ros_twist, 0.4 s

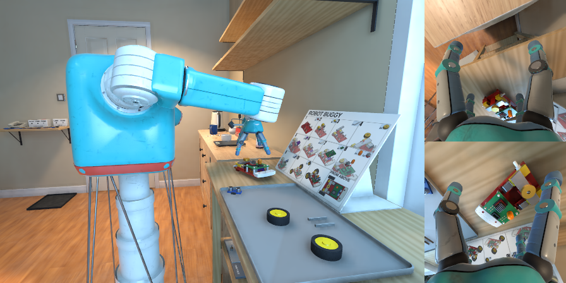R 457 30 917, 0 -3 -100, 98 21 -1, 126, tips 0 -73 123, 91 0 113, 0 72 124, -92 0 112. L 551 258 913, 0 0 -100, 96 27 0, 126, tips 0 73 123, 72 0 123, 0 -73 123, -72 0 123. Base. Camera 63 -761 1111, 27 95 -17, 96 -27 -1

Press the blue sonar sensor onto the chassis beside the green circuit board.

right_twist: {linear: {x: -0.025, y: -0.032, z: -0.007}, angular: {x: 0.00, y: 0.00, z: 0.10}}
right_gripper: {position: 0.105}
right_thumb: {thumb_x: 0.000, thumb_y: 0.038, thumb_z: 0.000}
right_index: {index_x: 0.008, index_y: 0.000, index_z: -0.008}
right_middle: {middle_x: 0.000, middle_y: -0.033, middle_z: 0.000}
right_ring: {ring_x: 0.000, ring_y: 0.000, ring_z: 0.000}
left_twist: {linear: {x: 0.000, y: 0.000, z: 0.000}, angular: {x: 0.00, y: 0.00, z: 0.00}}
left_gripper: {position: 0.126}
left_thumb: {thumb_x: 0.000, thumb_y: 0.000, thumb_z: 0.000}
left_index: {index_x: 0.000, index_y: 0.000, index_z: 0.000}
left_middle: {middle_x: 0.000, middle_y: 0.000, middle_z: 0.000}
left_ring: {ring_x: 0.000, ring_y: 0.000, ring_z: 0.000}
cmd_vel: {linear: {x: 0.000, y: 0.000}, angular: {z: 0.000}}
